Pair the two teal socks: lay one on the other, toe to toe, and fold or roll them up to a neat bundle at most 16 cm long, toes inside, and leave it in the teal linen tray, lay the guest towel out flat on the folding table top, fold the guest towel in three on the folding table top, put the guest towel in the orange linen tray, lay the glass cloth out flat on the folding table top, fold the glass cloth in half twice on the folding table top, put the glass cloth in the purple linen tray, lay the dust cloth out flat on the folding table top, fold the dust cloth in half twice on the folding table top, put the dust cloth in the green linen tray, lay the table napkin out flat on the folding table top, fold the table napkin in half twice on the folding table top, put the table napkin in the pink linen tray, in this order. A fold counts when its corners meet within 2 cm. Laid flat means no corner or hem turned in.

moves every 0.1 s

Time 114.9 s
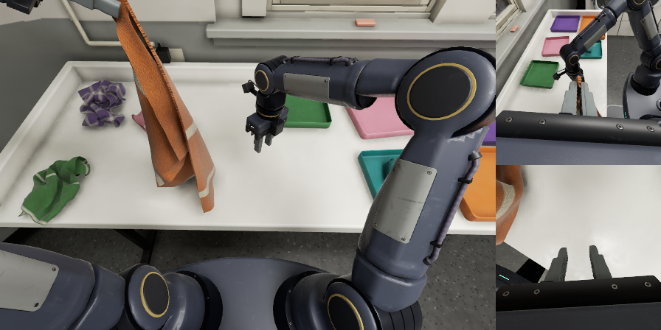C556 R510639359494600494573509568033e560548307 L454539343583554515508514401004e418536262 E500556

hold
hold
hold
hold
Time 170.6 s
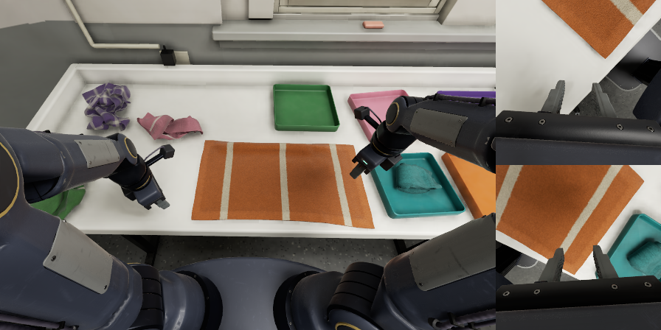C556 R573637340501599512581492558044e564533270 L441648321509599509558502418040e449531266 E500556

R461502531499508500500 L503500498498490499500
R460501530499508500500 L503500498499490500497
R459501529499508500500 L504500498499490500500
R458502527500508501500 L505501497498490500500
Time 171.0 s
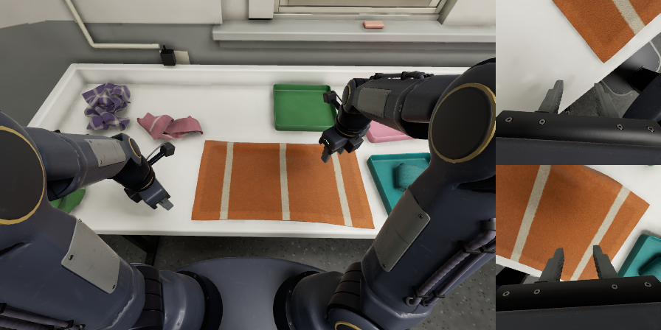C556 R559638351503599510587492549044e549535283 L442649321508599508567500426045e453531267 E500556

R458503527499508501500e464512524 L505501498498490500500
R460503526499508500500 L505500498499491500503
R459503525499508500500 L505500498499491499500
R458503524500508500500 L506501497498491499500
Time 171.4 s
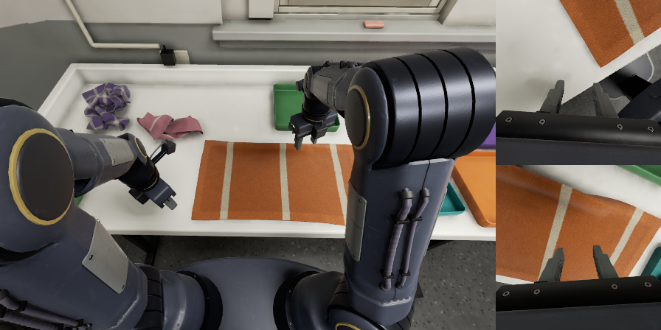C556 R540640364504600508593493537044e534540292 L444649320508599507578498438043e458532268 E500556

R458503523499508500505 L506502498498490500503
R459504521499508500500 L506502498498490500500
R459504519499509501500 L507502498499490500500
R459504517500508501500 L507501498499491500500
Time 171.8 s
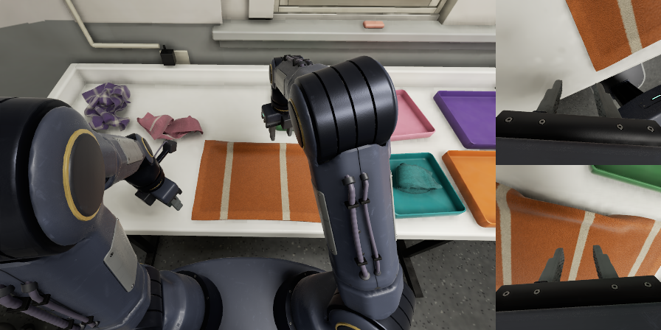C556 R524641372506600506596493527044e522548300 L447650320507600505585496448048e463533269 E500556

R459505516500508500500e473522513 L507501498499491500500
R458506515499507500497e473524513 L507502498498491499500
R457508514499506500500 L507504498498490499500
R458511513500506501500 L507506498498490500500
